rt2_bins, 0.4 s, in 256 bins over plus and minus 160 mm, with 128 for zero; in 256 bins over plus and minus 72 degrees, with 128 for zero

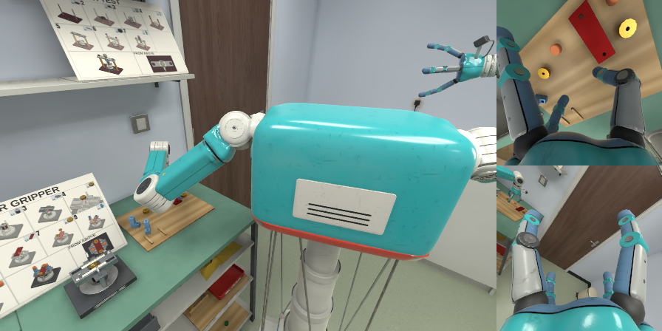R 364 -235 620, 31 94 -14, 94 -33 -8, 126, tips 0 -73 123, 72 0 123, 0 72 123, -72 0 123. L 137 690 100, 1 10 -99, 98 -20 -1, 54, tips 0 34 123, 96 0 109, 0 -33 123, -96 0 109. Base. Camera -559 65 668, 85 28 -45, 31 -95 1

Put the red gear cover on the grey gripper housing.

0 128 128 128 128 128 128 0 128 128 128 128 128 128 128 128 128 128 128 128 174 141 106 119 131 118 140 128 128 128 129 128 127 128 128 128 128 128 128 128 128 128
